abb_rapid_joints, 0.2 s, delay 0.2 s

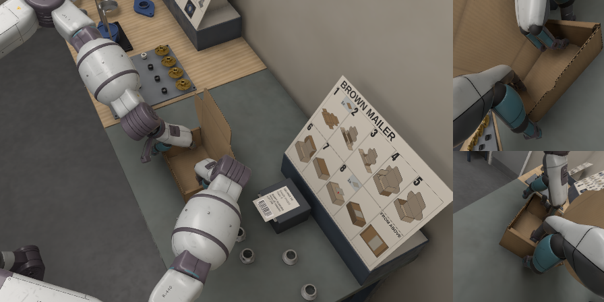R joints 102 45 -82 89 105 -63 -54, 746 -135 27, 1 -5 -100, 0 100 -5, 3, tips 22 46 152, 31 69 152, 5 69 153. L joints 127 28 -115 109 57 -76 72, 704 53 42, -9 36 -93, -97 18 16, 68, tips 21 2 153, 20 -118 154, 8 -54 93. Torso joints 427. Base. Camera 487 -785 1201, 26 53 -81, 90 -44 0
T_ROB_R: MoveAbsJ [101.6,44.5,-82.0,89.1,104.9,-63.1,-53.6], vmax, fine, tool0;
T_ROB_R: g_MoveTo 2.9;
T_ROB_R: Set_thumb [22.3,45.9,151.9];
T_ROB_R: Set_index [30.8,69.2,152.1];
T_ROB_R: Set_middle [5.5,69.1,152.5];
T_ROB_L: MoveAbsJ [127.1,28.0,-115.4,109.4,57.2,-75.8,71.6], vmax, fine, tool0;
T_ROB_L: g_MoveTo 67.9;
T_ROB_L: Set_thumb [21.1,2.1,153.5];
T_ROB_L: Set_index [20.4,-118.1,154.3];
T_ROB_L: Set_middle [8.3,-54.4,93.4];
Set_torso [427.1];
Set_base [0.0,0.0,0.0];

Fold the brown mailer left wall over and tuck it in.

T_ROB_R: MoveAbsJ [100.9,44.0,-82.4,88.2,104.7,-62.8,-54.2], vmax, fine, tool0;
T_ROB_R: g_MoveTo 0.0;
T_ROB_R: Set_thumb [25.3,74.7,139.7];
T_ROB_R: Set_index [29.6,54.4,146.1];
T_ROB_R: Set_middle [6.8,61.4,149.4];
T_ROB_L: MoveAbsJ [127.6,21.4,-117.8,105.7,59.1,-84.2,68.8], vmax, fine, tool0;
T_ROB_L: g_MoveTo 66.8;
T_ROB_L: Set_thumb [21.1,2.0,153.5];
T_ROB_L: Set_index [19.7,-116.6,154.4];
T_ROB_L: Set_middle [8.3,-53.6,92.9];
Set_torso [426.1];
